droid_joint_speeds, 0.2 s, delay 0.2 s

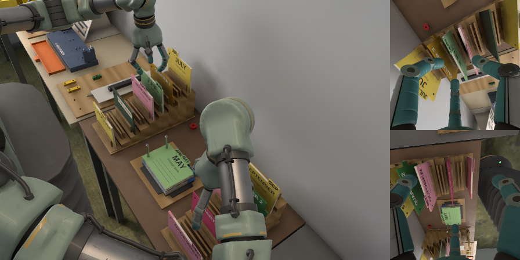R joints 58 53 -52 121 133 -140 -30, 417 -281 255, 0 0 -100, -81 59 0, 137, tips 0 -77 146, 66 38 147, -66 38 147. L joints 65 34 -54 95 119 -139 105, 547 216 254, 8 0 -100, -100 -6 -8, 51, tips 0 41 147, 26 -15 147, -25 -15 147. Torso joints 481. Base. Camera 137 -542 870, 43 53 -73, 81 -58 5

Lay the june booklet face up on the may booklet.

[0.00, 0.00, 0.00, 0.00, 0.00, 0.00, 0.00, 0.03, 0.000, 0.000, 0.000, 0.000, 0.000, 0.000, 0.000, 0.000, 0.000, -0.15, -0.02, 0.12, -0.04, -0.19, 0.11, -0.23, 0.78, 0.000, 0.002, -0.005, -0.010, 0.005, -0.005, 0.009, 0.008, -0.005, 0.000, 0.000, 0.000, 0.00]
